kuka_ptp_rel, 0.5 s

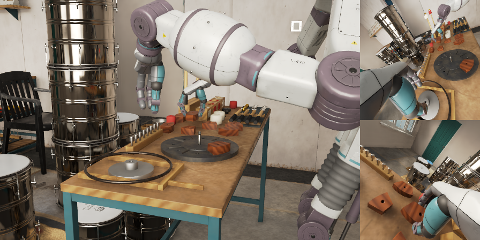R joints 33 49 -45 112 23 -61 44, 605 -223 67, 1 0 -100, 99 14 0, 46, tips 22 24 153, 30 90 154, 6 91 154. L joints 10 47 10 115 73 -81 -35, 520 401 215, 0 0 -100, -64 76 0, 50, tips 21 -23 153, 29 -93 154, 6 -93 154. Torso joints 540. Camera 103 1283 390, 34 -91 -22, -94 -35 1

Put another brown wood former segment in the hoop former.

R: PTP_REL {A1 6.05, A2 2.00, A3 -4.62, A4 0.10, A5 14.26, A6 6.50, A7 -19.35}
R: GRIP(31.8)
L: GRIP(50.1)
